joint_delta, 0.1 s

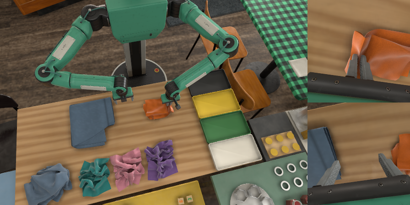R joints 80 47 -93 121 -101 84 -105, 473 -177 105, 0 0 -100, 1 100 0, 90. L joints 93 28 -117 104 -94 64 76, 535 100 48, 0 0 -100, 0 -100 0, 7. Torso joints 646. Base. Camera 1034 -170 1293, -39 13 -91, 25 97 3

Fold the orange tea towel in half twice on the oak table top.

L524501513510526519499499 B500500500
